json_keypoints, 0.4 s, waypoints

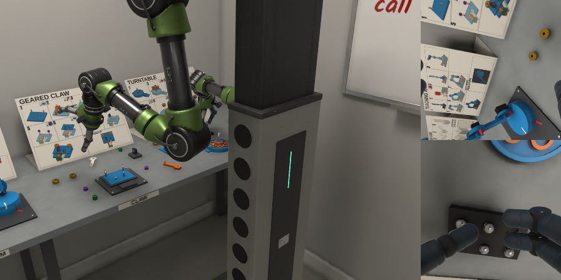R 523 -290 68, 0 1 -100, -26 97 1, 21, tips 0 -20 129, 12 19 131, -12 19 130. L 464 341 232, 80 21 -56, -54 -14 -83, 126, tips 0 75 145, 12 -74 147, -12 -74 147. Base. Camera -733 751 692, 70 -59 -39, -65 -76 -1
{"right": {"points": [522.8, -291.0, 188.3, 528.5, -310.0, 68.2, 517.9, -270.2, 68.5], "thumb": [0.0, -19.6, 129.1], "index": [11.5, 18.7, 130.8], "middle": [-11.5, 18.7, 130.2]}, "left": {"points": [367.8, 315.8, 299.0, 424.6, 330.9, 171.4, 503.5, 351.6, 292.6], "thumb": [0.0, 75.2, 145.4], "index": [11.5, -74.1, 146.5], "middle": [-11.5, -74.1, 146.5]}, "base": [0.0, 0.0, 0.000]}

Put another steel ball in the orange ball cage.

{"right": {"points": [552.9, -325.6, 177.6, 551.8, -346.1, 57.6, 554.6, -305.2, 57.6], "thumb": [0.0, -19.7, 129.1], "index": [11.5, 18.8, 130.7], "middle": [-11.5, 18.8, 130.2]}, "left": {"points": [367.6, 315.8, 299.0, 424.4, 330.9, 171.4, 503.3, 351.6, 292.6]}, "base": [-0.2, 0.0, 0.000]}
